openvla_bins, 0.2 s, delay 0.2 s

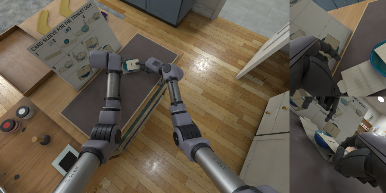R 1 -170 825, -38 4 92, -69 -67 -25, 0, tips 33 78 94, 26 110 121, 5 40 64, -11 38 59, -27 36 54. L -198 -188 770, 3 34 94, 25 91 -33, 52, tips 15 -1 124, 25 -92 126, 5 -43 74, -11 -40 66, -27 -38 59. Base. Camera 727, 0 -36 -93

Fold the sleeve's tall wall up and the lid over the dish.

128 128 128 128 128 128 0 128 128 128 128 128 128 128 128 128 128 128 128 128 128 128 128 128 128 128 128 128 137 128 128 128 128 128 128 128 128 128 128 128 128 128 128 128 128 128 128
